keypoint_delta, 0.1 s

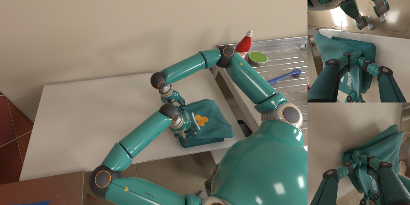R 128 748 522, 45 89 0, 89 -45 2, 2, tips 0 -11 144, 12 8 146, -12 8 146. L 159 746 381, 44 89 10, -87 45 -20, 0, tips 0 6 143, 12 -8 146, -12 -9 146. Base. Camera 842, 0 80 60, 100 0 0

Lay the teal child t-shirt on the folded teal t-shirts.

R488510497510496502502499502t500510495i500492497m500493497 L488510497506498502506497502t500492496i500507497m500507498 B500500500
